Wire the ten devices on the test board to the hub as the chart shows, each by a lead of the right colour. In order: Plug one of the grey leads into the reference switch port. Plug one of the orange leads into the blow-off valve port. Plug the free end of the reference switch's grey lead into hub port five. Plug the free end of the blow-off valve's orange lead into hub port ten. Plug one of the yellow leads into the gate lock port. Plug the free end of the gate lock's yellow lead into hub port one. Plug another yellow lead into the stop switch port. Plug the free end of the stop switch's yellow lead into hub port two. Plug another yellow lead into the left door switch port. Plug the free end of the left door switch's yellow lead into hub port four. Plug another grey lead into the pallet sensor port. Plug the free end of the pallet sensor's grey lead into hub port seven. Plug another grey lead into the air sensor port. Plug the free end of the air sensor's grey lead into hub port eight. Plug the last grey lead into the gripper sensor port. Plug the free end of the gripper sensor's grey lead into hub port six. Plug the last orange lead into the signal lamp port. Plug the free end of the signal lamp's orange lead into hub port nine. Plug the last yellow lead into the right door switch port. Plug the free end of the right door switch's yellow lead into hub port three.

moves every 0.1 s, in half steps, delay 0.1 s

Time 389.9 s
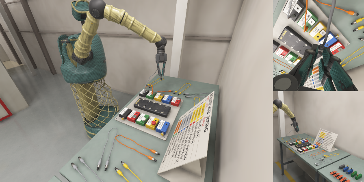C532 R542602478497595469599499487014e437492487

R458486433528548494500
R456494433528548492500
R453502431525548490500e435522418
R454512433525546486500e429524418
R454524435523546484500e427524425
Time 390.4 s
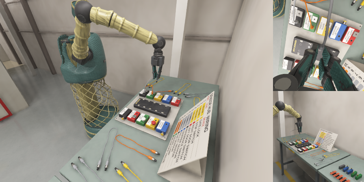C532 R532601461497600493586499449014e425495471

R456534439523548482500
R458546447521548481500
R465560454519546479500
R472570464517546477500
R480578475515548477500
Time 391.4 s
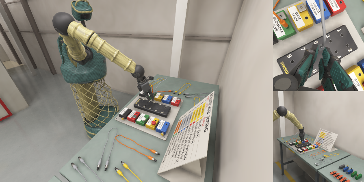C532 R519633443536593510526500403014e401508447

R500520502
hold
R500498502
hold
hold
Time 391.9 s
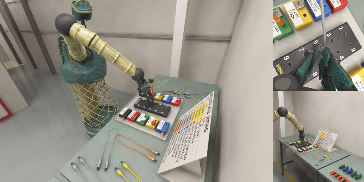C532 R519637443536593509525500403014e404509447

R500500502
hold
R500498504
hold
R500500502
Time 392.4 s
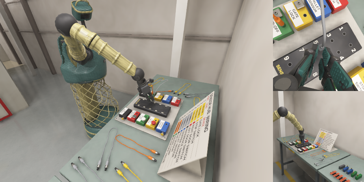C532 R519637443536593509525500403014e404509447

hold
hold
R500500502502500498500
R500504502504500496500
R500508500504500496500
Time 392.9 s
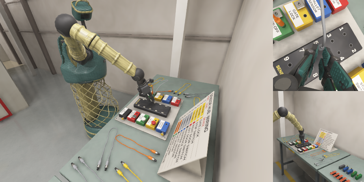C532 R519638443537592510525501403014e403511446

R500508500e491518485
R502508502502500498500e495514490
R500510502e502508496
R500510502e504506498
R500510502e506506498
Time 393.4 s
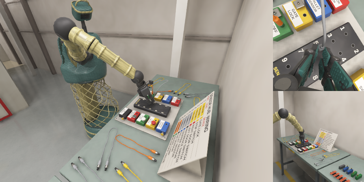C532 R519641443539591512525502403014e402514443

R500512502e508506499
R500516502e508506499
R498516502e508506499
R498520500e510508499
R498524500e514510499
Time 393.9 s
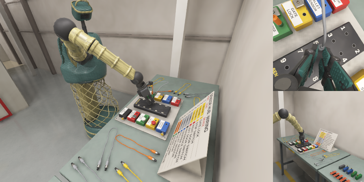C532 R519642443541591512525501403014e403514443

R500526500e514510499
R498524502e516508501
R500528502e520508503
R500532502e520508503
R502500500500500504500
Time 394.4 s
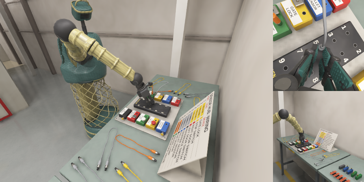C532 R519644443541590512525501403015e403516442

hold
hold
hold
hold
hold
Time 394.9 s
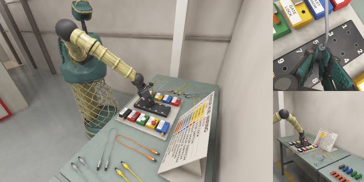C532 R520644443539591512525502403014e404515443

R500498502500500500500
hold
hold
hold
R498498500500500500511
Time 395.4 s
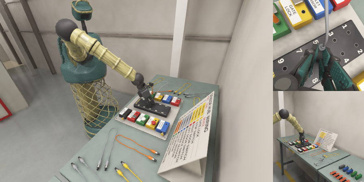C532 R520644443539591512525502403014e404515443

hold
hold
hold
R496492500
R484464499
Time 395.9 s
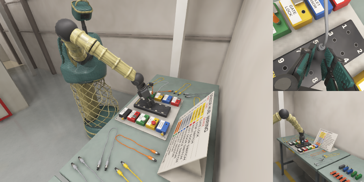C532 R519644443539591512525502403025e404515443

R472432496500504502500
R464408496498520502500
R464400500498534502500
R470398506498544504500
R479396511500548506500
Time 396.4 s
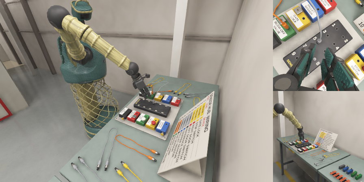C532 R512624442540592505508501400025e396500451

R489392517500552506500e510396622
R497394518498554506500e519404633
R505400522500554506500e531416640
R514400527500554506500e537428642
R520404531501554508500
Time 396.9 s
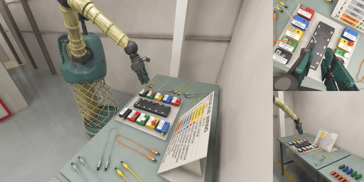C532 R510596446534593487461502408025e398473484

R526406532503554508500
R534412532505554508500
R538418534507554508500
R544422537507552508500
R549426541509552509500
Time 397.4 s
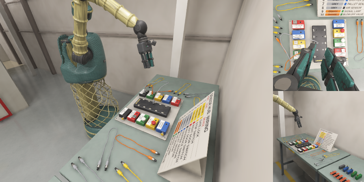C532 R518572455519595477421501438025e411463517

R553434541511552509500
R559444540512552507500e565526542
R563456542514550505500e566532526
R565468544518550505500
R567484548520550503500
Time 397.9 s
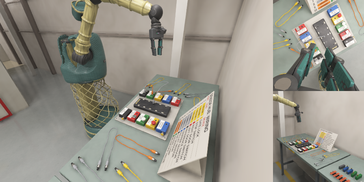C532 R534556467503599483402500482025e428468532

R567500546520550501500
R563514542520550499500
R558526536522548497500
R552538535524548494500
R546548531525548490500
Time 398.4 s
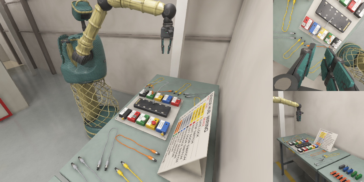C532 R551559479500600502404499527025e445479533

R540556529525548488500
R536560526523548484500
R530564524523546482500
R526566524523546480500
R522570523521546479500
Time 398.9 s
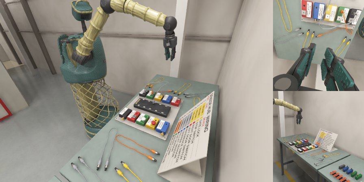C532 R562576487520596522427499568025e450484529

R518574523519546477505
R516578523518546473500
R512580523516544471506
R507582522514544471500
R505578520510540473505
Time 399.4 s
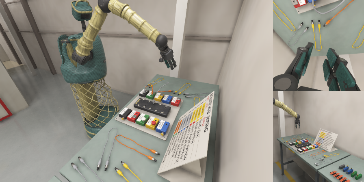C532 R567597494551583522461499592035e446483523

R501558516505530480500
R499540510503520484500e482506437
R499530510501516488500
R499532508501514490500
R501532510501514490500
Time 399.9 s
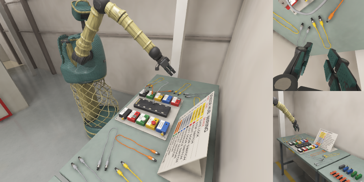C532 R568608497566574513480500598040e442485506

R499534508503514490505
R499530508501512490500
R499524508501510492500
R501520508501510492500
R501522508501510490500e484584401
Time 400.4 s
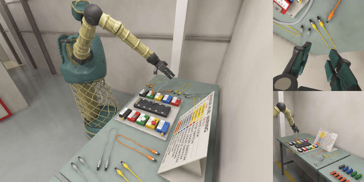C532 R568616499572569506492500600045e434503470

R500522506501510490500e491578422
R500522506501510490500e496570442
R501524508499510492500
R503534510499514488505e512564465
R501558514499522480500e532580474
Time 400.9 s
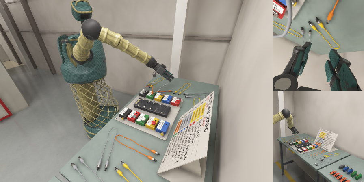C532 R568622500578563499501501600045e433517458

R501578516499526478500e547580489
R503574512499518484500e544568497
R501558508e528548498
R498528504
hold
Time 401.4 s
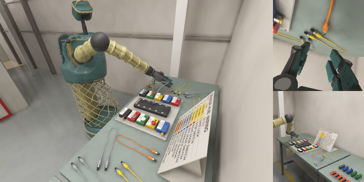C532 R569639503584553487516500599050e443534455

R498500502
R498502502500500500500
R498510500500500500479
R498538500
R500560500
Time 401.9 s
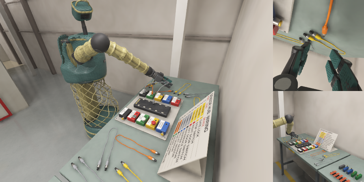C532 R568643503584553487516500599032e444538454

R500560500
R500544500
R498526502500500498500
R498518502
hold
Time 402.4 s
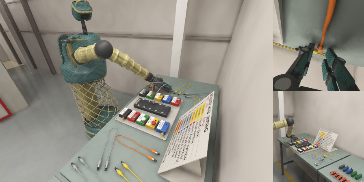C532 R568653503584553487516500599029e447546453

hold
R500502500500500500490
R500502500500500500490
R500502500500500500490
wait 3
R500502502500498502476
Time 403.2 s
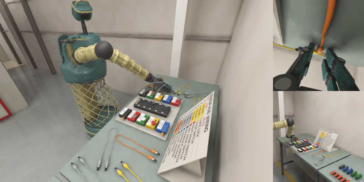C532 R568654503584552486516500599024e447547453

R500502502
R500502502500500500500
hold
hold
hold
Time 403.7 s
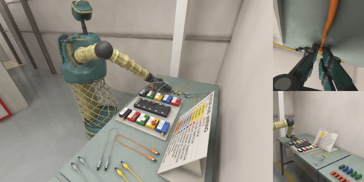C532 R568654503584552487515500599014e447547453

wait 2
R500478500502496504500
R500452498502490506500e480448503
R497426492501482512500e464418504
R493412490501474518500e454402509
R489410487501470520500e456382529
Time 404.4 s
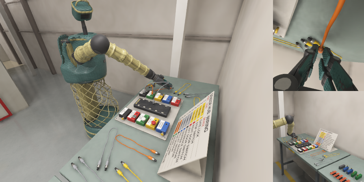C532 R568643502582558495506500600014e442538453

R487414485501470520500e470362562
R485418481499470520500e484350595
R481418479497470520500e494350625
R479418479495470520500
R474414474491466521500
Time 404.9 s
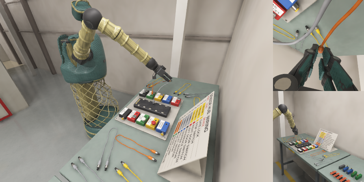C532 R563621497569571517477499597014e435504469

R466408470489460523500
R458406469486458525500
R450408465484456525500
R446418465480454525500
R442426466477452523500
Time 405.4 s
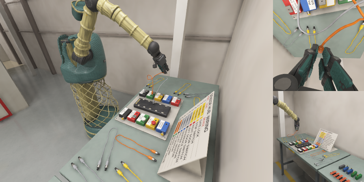C532 R550595488541586529440502580014e432479504

R436436464475454522500
R430444464475454520500
R426458465473454516500
R421472463471454514500e465474522
R417492461469456512500
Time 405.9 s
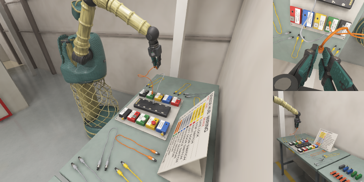C532 R533583479518596521414505551014e427473511

R415506459466456508500
R417522461464456504500
R421538463464456502500
R426556465464458500500
R431570462464458496500
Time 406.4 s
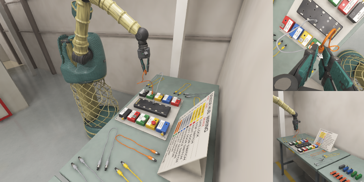C532 R512588469510599496401511511014e417466517

R440580466466460494500
R448586469465462492500
R458594471467464488500
R468598470469464486500
R478598473471466486500
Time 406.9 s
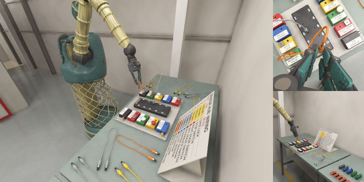C532 R498611460523593472405515472014e419466521

R486598477473470486500
R497584482481478487500
R503566486490488493500e576550503
R503550490494494496500e558540504
R504538496e542532499
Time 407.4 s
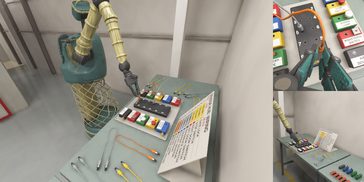C532 R496634453539584463415517451014e442479522

R502524500
hold
hold
hold
hold
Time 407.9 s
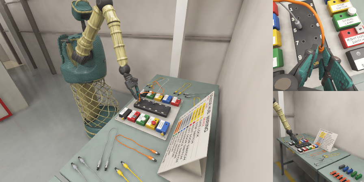C532 R496637453539584462415517450014e445482522

hold
hold
R502502500498500498500
R504506500494500496500
R504508502492500499500
R502508502
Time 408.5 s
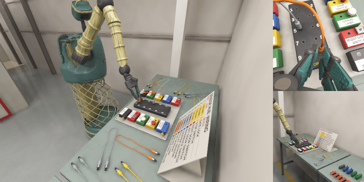C532 R497638453540582460415517450014e449484526

R500508500
R498510498
R500512500
R500512502
R500512502
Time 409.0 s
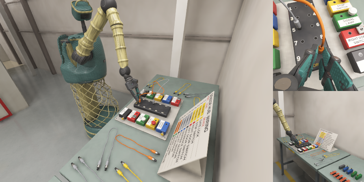C532 R497641453540582459415516450014e452486527

R500514502502500500500
R502518502
R502520502
R502522500
R502522500
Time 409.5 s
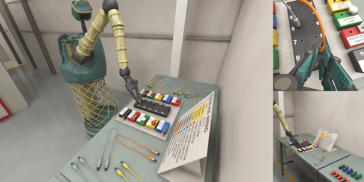C532 R497643453540581458415516450014e454488528

R500524500
R502502498502500502500
hold
hold
R500502500
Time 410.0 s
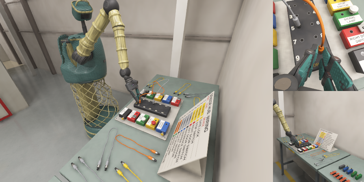C532 R497643453540581458415516450014e454488528

hold
hold
R500504502502500502500
R500508502
hold
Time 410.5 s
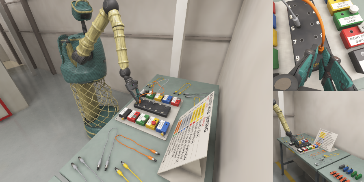C532 R497643453540581458415516450014e454488527

hold
R502500500500500500500
hold
hold
hold
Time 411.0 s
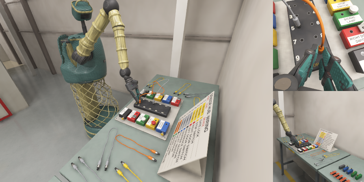C532 R497643453540581458415516450014e455489528

R500500500
hold
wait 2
R500500500500500500511
hold
hold
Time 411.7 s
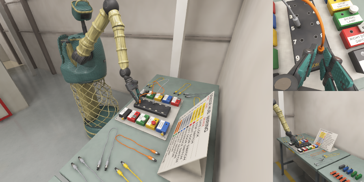C532 R497643453540581458415516450024e455489528

hold
R496494504
R485472517504500500500
R472446532504498502500
R460422539504492504500
R460416539506486506500
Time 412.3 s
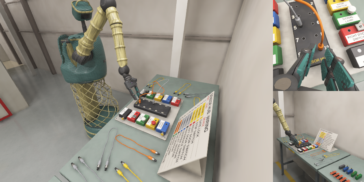C532 R493635458540582460415516449025e443478530

R472430532513478511500
R484446525517470515500
R495456522517464519500
R510460533517458521500
R521462545518456525500e389518359
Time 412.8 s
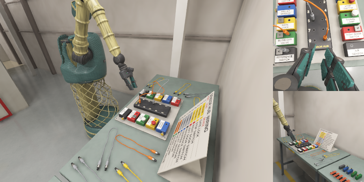C532 R487620465538590477426514434025e413465511

R529468546516454529500e428536376
R537476548516454531500e469546394
R541482549514454531500e506550413
R543486551510454533500e538550437
R543490551508456534500e564546464
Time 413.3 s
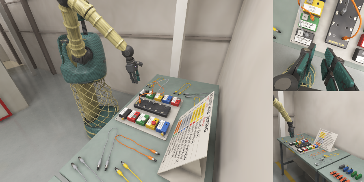C532 R495612477517599502456509411025e397474482

R546494553506458536500e583542487
R548498555504458536500
R548502557500458538500
R546506557498458538500
R546510561496458536505
